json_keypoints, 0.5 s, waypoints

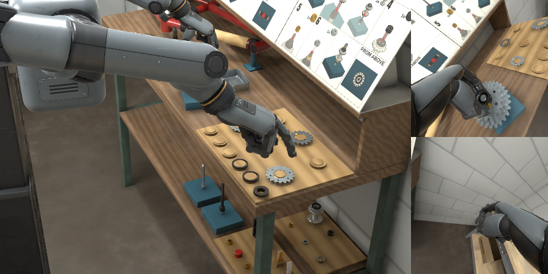R 378 -389 363, 9 -3 -100, 94 -34 9, 0, tips 35 77 95, 30 110 121, 6 40 65, -13 38 60. L 451 428 157, -1 0 -100, -97 26 1, 37, tips 17 -14 124, 25 -68 125, 6 -67 125, -13 -42 58. Base. Camera 53 -1368 1094, 19 81 -56, 97 -22 0
{"right": {"points": [367.4, -385.2, 482.7, 368.3, -385.2, 362.3, 387.0, -391.9, 364.1], "thumb": [34.7, 76.7, 94.5], "index": [29.5, 110.1, 120.6], "middle": [5.6, 39.9, 64.6], "ring": [-13.0, 37.6, 59.6]}, "left": {"points": [452.5, 427.4, 277.2, 423.8, 435.1, 157.5, 479.0, 420.4, 157.0], "thumb": [16.5, -14.0, 123.5], "index": [25.4, -67.7, 125.0], "middle": [5.6, -67.4, 124.6], "ring": [-13.5, -42.0, 57.5]}, "base": [0.0, 0.0, 0.000]}

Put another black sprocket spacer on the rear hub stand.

{"right": {"points": [367.5, -385.0, 482.7, 368.4, -384.9, 362.3, 387.1, -391.7, 364.1], "thumb": [34.8, 76.7, 94.5], "index": [29.4, 109.5, 120.3], "middle": [5.6, 39.9, 64.5], "ring": [-12.8, 37.6, 59.5]}, "left": {"points": [452.1, 425.4, 271.0, 430.4, 431.2, 151.2, 471.7, 420.3, 150.8], "thumb": [17.4, -22.2, 122.8], "index": [25.4, -63.7, 123.7], "middle": [5.6, -64.1, 123.7], "ring": [-13.3, -42.0, 57.5]}}
